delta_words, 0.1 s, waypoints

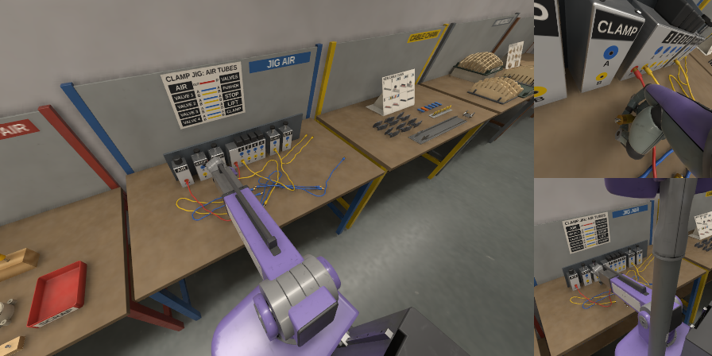R -229 816 738, -19 98 -4, 50 13 85, 0, tips 17 41 103, 21 50 101, 7 33 70, -8 29 63, -17 31 56. Base. Camera 838, 0 73 68, 100 0 0

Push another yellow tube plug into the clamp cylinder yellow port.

R right 3 down 3 near 3 tipaway 3 ccw 14 tipright 3t503514490i503488490m500499501r499500500l501500500 B500501500
